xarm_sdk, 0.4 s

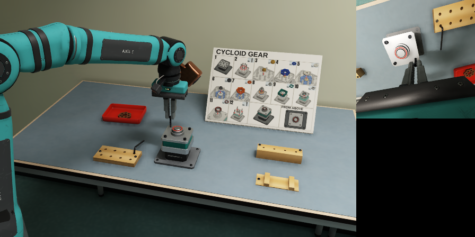R 577 -361 146, 0 0 -100, 10 99 0, 9. Camera -499 -557 749, 86 14 -49, 15 -99 -1
arm.set_servo_cartesian([577.3, -361.1, 145.6, 179.9, -0.1, 174.0])
arm.set_gripper_position(66)

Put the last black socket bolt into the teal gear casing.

arm.set_servo_cartesian([577.4, -361.5, 142.4, 179.9, -0.1, 174.0])
arm.set_gripper_position(0)
